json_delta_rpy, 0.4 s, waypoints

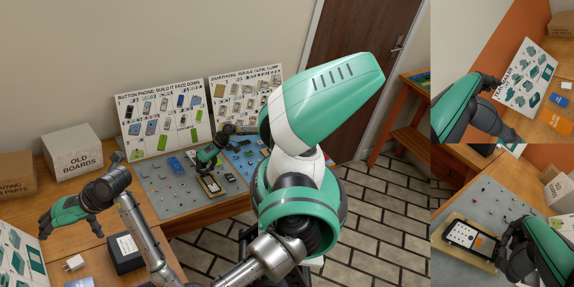R 258 -417 854, -2 7 -100, 86 51 2, 0, tips 18 39 105, 20 54 106, 6 44 72, -10 40 64, -21 39 58. L 530 277 1293, 0 0 -100, -100 0 0, 96, tips 15 12 123, 21 -106 124, 4 -106 125, -13 -107 122, -28 -104 102. Base. Camera 237 854 2098, 0 -76 -64, -99 -8 11

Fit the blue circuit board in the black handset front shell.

{"right": {"position": {"x": 0.1, "y": -0.1, "z": -0.2}, "rotation": {"roll": 0.1, "pitch": 0.1, "yaw": 0.0}, "grip": 0.19, "thumb": {"thumb_x": -0.7, "thumb_y": -15.2, "thumb_z": 1.3}, "index": {"index_x": -2.8, "index_y": 16.4, "index_z": 2.3}, "middle": {"middle_x": -0.5, "middle_y": 0.1, "middle_z": 1.4}, "ring": {"ring_x": 0.0, "ring_y": 0.1, "ring_z": 1.0}, "little": {"little_x": 0.1, "little_y": 0.0, "little_z": 1.0}}, "left": {"position": {"x": 0.3, "y": -0.3, "z": -0.2}}, "base": {"forward": 0.0, "left": 0.2, "turn_left": 0.0}}
